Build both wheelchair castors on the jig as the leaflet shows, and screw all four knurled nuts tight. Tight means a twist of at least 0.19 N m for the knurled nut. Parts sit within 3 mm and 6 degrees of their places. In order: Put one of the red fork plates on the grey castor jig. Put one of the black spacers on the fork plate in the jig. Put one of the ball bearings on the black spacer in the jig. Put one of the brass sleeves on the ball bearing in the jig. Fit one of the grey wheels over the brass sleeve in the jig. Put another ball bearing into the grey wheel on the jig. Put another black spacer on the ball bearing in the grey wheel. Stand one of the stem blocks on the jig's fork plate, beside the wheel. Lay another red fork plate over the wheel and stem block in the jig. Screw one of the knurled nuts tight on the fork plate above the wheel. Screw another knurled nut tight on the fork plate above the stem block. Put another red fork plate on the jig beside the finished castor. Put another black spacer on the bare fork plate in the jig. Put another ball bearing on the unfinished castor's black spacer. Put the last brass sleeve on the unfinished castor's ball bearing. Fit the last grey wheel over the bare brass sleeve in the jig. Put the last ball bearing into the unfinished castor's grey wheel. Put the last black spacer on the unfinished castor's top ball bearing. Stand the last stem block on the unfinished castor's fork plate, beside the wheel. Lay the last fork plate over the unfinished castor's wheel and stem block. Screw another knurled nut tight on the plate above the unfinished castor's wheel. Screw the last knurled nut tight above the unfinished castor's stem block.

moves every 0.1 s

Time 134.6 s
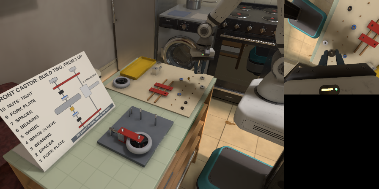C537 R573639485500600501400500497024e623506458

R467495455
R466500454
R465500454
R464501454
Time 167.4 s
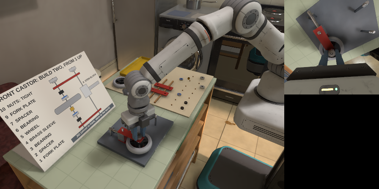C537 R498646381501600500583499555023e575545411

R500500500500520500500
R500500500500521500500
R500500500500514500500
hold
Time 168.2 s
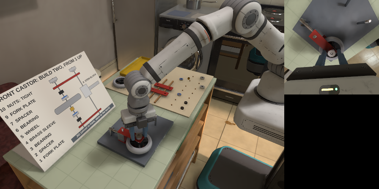C537 R498647381501600500594499535037e574545411

hold
R501498501500499500500
R505488504500495500500
R511478511500490500500
R523480525500484500500
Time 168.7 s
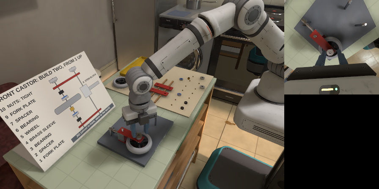C537 R500642383501600500591499541037e577541413

R532490537500478500500
R537497544500474500500
R538499546500472500500
R538500546500472500500
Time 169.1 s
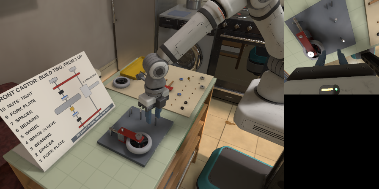C537 R514640399500600500572500570037e587527422

R537500546501472499500
R536501545501472499500
R536502543501471499505
R537503543500471500500
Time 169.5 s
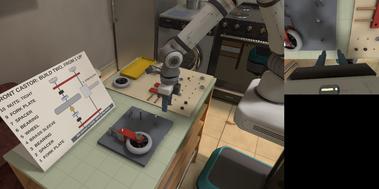C537 R528640418500600500539500592037e596519431

R538502544500472500500
R538504546500472500500
R538505546501471499500
R537506544501471499500
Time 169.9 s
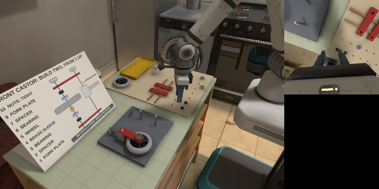C537 R544642437500600500499500600042e605513440

R536505543501472500500
R537505544501472500500
R537505546501471500503
R537505547500471499500
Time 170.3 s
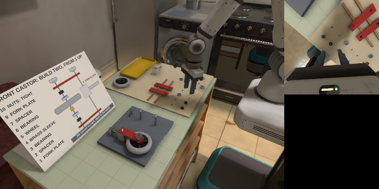C537 R559644455499600500460500592042e612509447

R537505547500471499500
R537505546501472500494
R536506544501473500500
R533508539501480500500
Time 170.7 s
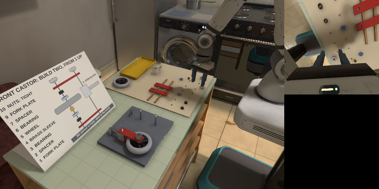C537 R573646473499600500428500569045e618508456

R528510533501489499505
R519510524501495499500
R511508515
R504505507501500500500
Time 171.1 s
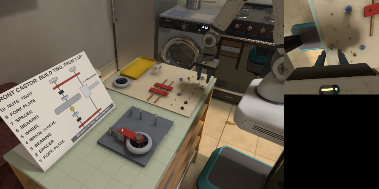C537 R582650484500600500421500561040e619509462

hold
hold
hold
R500500501
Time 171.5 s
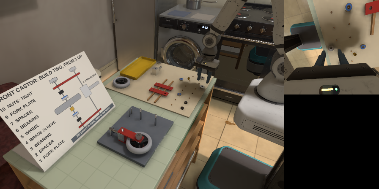C537 R582651484500600501421499561040e618509462

hold
hold
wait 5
R500504499
R500511498
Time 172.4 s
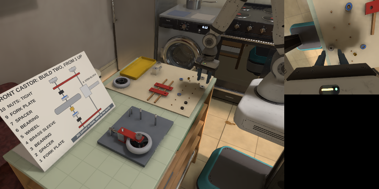C537 R582652484500600501421499561040e618509462

R500518498
R500520498
R501518499
R501514500
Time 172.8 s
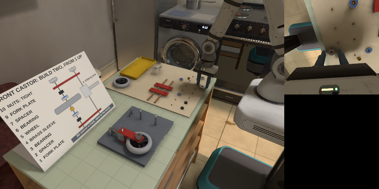C537 R583660484500600501421500561040e611513466

R500509500500500500474
hold
hold
hold
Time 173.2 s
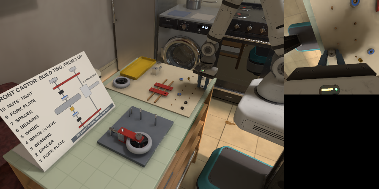C537 R582661484500600501421500561024e609514468

hold
hold
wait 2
R500488500
R499474499500498500500
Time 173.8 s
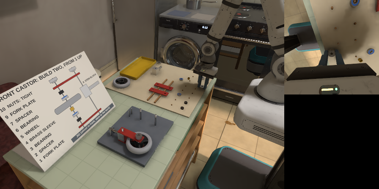C537 R582660484500600501421500561023e610514467

R496459496500496500500
R490452492500494500500
R480457483500492500500
R472469473500491500500
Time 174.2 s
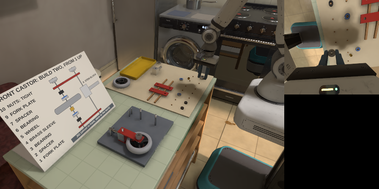C537 R578642480499600501416499555023e624506456

R464485466499492500500
R460496464499493500500
R458502463499493500500
R457502462499493500500
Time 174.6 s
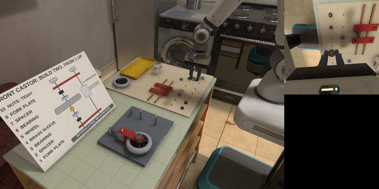C537 R563638466500600501411499546023e619507450

R458501461499494500500
R458500461499494500500
R459500461500493501500
R460500461500493501500
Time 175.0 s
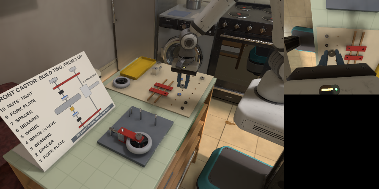C537 R546638450500600501407500537023e609511445

R460501461499494500500
R460503460499494500500
R458504461499493500500
R457502461500493501500
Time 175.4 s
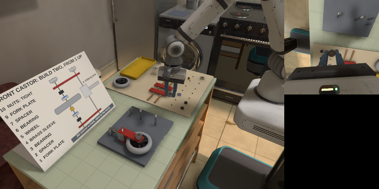C537 R530639434500600501404500528023e598517438

R457500462500494501500
R458499463500494500500
R460499463499493500500
R461499462499493500500
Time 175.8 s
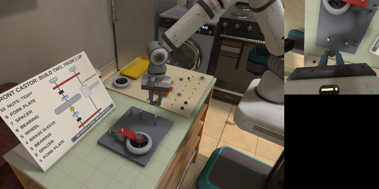C537 R513639418500600501402500519023e587525431

R461499462500493501500
R461498463500494501500
R460498464500494501500
R460499465499494500500
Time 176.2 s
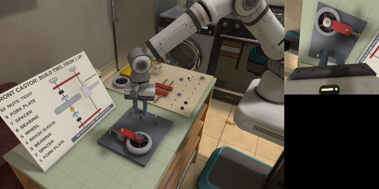C537 R497638403500600501401500510023e577537423

R464504467499495500500
R469509472500497501500
R478509480500499501500
R485507487
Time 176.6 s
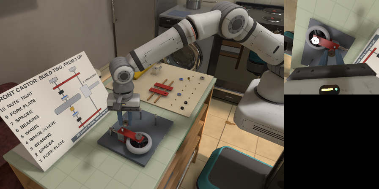C537 R484641391500600501400500505023e568551416

R492503495
hold
hold
hold
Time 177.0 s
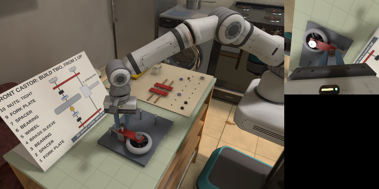C537 R482642390500600500400500505023e567554416

R500500500
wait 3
R500501500
R499503501
R499504502
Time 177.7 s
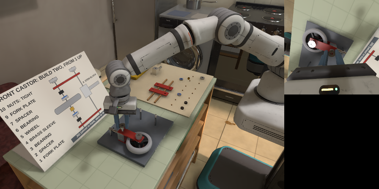C537 R482643390500600500400500505023e567555416

R499505501
R500505500
R500506500
R500506500
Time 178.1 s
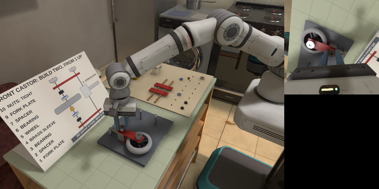C537 R482645390500600500400500505023e566556416

R500506500
R501504500
hold
R500500500
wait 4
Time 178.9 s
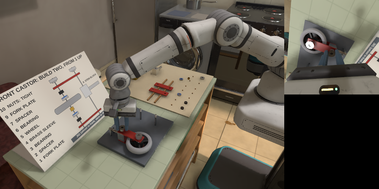C537 R482645390500600500400500505023e566556416

R500500500500523500500
R500500500500545500500
R500500500500557500500
R499500501500558500500
